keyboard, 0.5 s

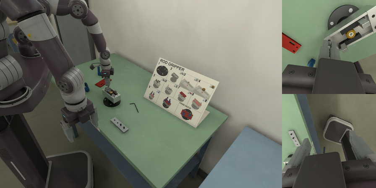R -200 516 432, 0 100 0, -69 0 -72, 94. L -204 687 981, 0 100 0, -3 0 -100, 6. Base. Camera 1602, 2 62 79, 100 -3 0

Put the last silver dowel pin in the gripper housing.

L> f13 x6
